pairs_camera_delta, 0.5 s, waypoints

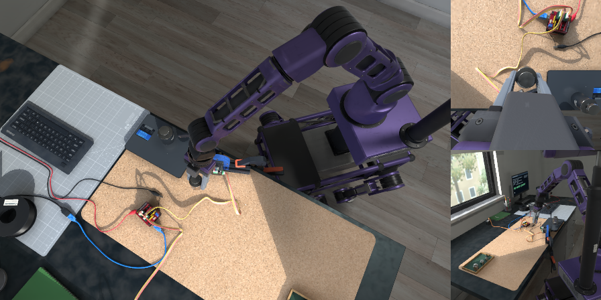R -87 96 921, -15 55 82, -83 -53 20, 41. Camera 1020, 0 -36 -93

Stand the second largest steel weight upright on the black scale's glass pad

position x=-124 y=-103 z=+45 rotation rx=+0.1 ry=+0.0 rz=+1.3 grip=-39
